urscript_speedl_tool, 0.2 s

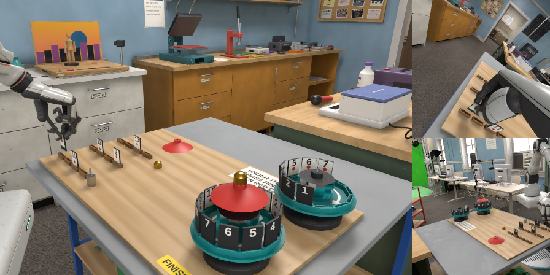R -461 365 1021, 6 100 5, 74 -8 67, 0, tips 21 56 176, 33 76 178, 8 77 178, -14 57 84, -30 58 76. Base. Camera 465, 1 34 94, 100 -2 0

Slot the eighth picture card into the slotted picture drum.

speedl(in_tool([-0.182, 0.104, -0.049, 0.03, -0.02, 0.07]), a=5)
rq_move(255)
set_thumb([0.000, 0.000, 0.000])
set_index([0.000, 0.000, 0.000])
set_middle([0.000, 0.000, 0.000])
set_ring([-0.004, 0.003, -0.012])
set_little([-0.002, 0.004, -0.010])
set_base([0.000, 0.000, 0.00])
